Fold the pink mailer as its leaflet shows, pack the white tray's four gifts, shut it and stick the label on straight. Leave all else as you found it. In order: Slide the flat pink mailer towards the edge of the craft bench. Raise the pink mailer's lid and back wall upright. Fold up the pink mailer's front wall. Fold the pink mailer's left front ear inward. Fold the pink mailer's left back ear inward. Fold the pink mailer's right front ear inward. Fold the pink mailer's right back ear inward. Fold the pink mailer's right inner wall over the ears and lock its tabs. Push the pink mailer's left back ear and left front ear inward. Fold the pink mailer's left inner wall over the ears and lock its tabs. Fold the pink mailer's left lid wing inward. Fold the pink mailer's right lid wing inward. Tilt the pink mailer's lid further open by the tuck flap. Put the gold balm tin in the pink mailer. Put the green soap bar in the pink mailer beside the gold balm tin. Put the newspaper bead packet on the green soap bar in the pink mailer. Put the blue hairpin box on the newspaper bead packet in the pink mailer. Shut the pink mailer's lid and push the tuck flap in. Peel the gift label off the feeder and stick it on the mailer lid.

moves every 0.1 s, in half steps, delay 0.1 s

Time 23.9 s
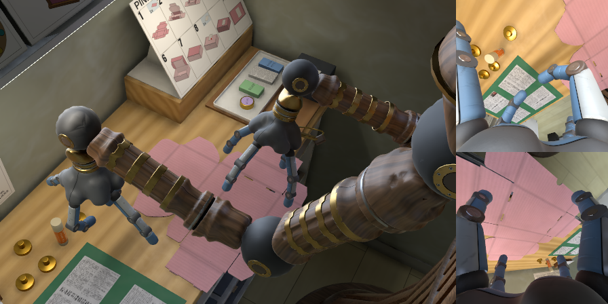C550 R527768459472593475431463438195t500390679i609500679m500609679r391500679e644726451 L436757420500600499552500585040t500530663i644500660m500470663r354500657e526713374

R500500492502504509500 L534498542500526498500
R502500488504504511500t500504500i495500500m500495500r504500500 L538496551500530498500
R502500488504504511500t500503500i495500500m500495500r504500500 L536496553500530498500
R502500490502504511500t500503500i495500500m500495500r504500500 L534498550501530496500
R500498492502504511500t500503500i495500500m500495500r504500500 L531500547501530496500
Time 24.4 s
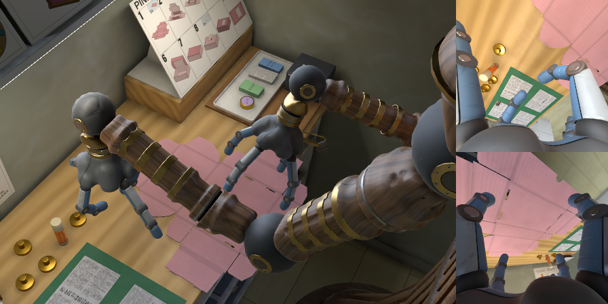C550 R526768457465591478432460439186t500396679i602500679m500602679r397500679e650725450 L443757430501600499569499572040t500530663i644500660m500470663r354500657e528713377

R500498492504504511500t500503500i495500500m500495500r503500500 L525500546503530497500
R502498490504504511500t500503500i495500500m500495500r503500500 L523502546503530497500
R502500490502504511500t500503500i495500500m500495500r503500500 L524504542500530498500
R502500492502504511500t500504499i495500500m500495500r503500499 L524504540500530498500
R504502493504504511500t500504499i495500500m500495500r503500499 L522502539502530498500
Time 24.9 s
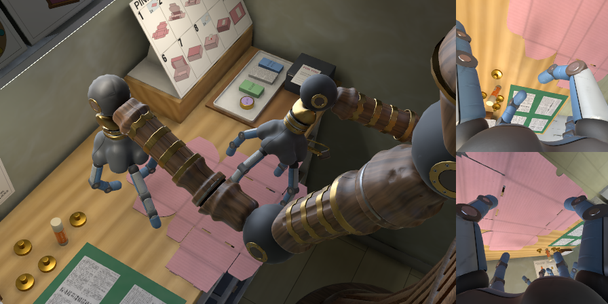C550 R525768455456588482434454441173t500401679i594500679m500594679r402500680e657724449 L450758443504600499587497549040t500530663i644500660m500470663r354500657e527712381

R502500492504504511500t500504500i495500500m500495500r504500500 L520500539502530498500
R501498494504504511500t500504500i495500500m500495500r505500500 L517500536501530496500
R503498495504504511500t500504500i495500500m500495500r505500500 L515500536501530496500
R502500492502504511500t500504500i495500500m500495500r505500500 L511500535502530498500
R502502492502504511500t500504500i495500500m500495500r505500500 L511500533502530498500
